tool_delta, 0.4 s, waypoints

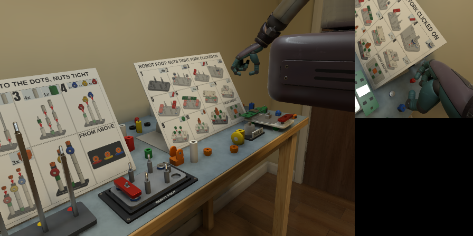R 273 165 999, 0 100 -1, -96 0 29, 17, tips 17 24 107, 17 69 108, 6 44 74, -10 40 66, -22 39 59. Base. Camera 329, -2 31 95, 100 6 0

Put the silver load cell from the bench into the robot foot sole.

R498500663500498499501t500500500i500500500m500500500r500500500l500501499 B500500500
